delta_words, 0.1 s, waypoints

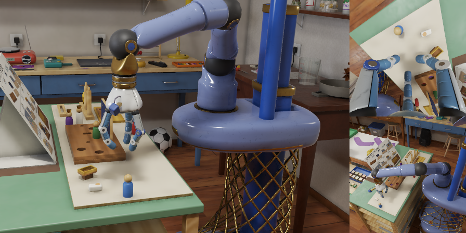R -114 396 1054, 0 100 1, -78 -1 62, 40, tips 0 -28 147, 24 14 147, -24 14 147. Base. Camera 521, 1 29 96, 100 -4 0

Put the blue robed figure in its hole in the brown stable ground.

R right 17 down 24 near 66 tipnear 1 ccw 1 close 1t500500500i500499500m500500500 B500500500
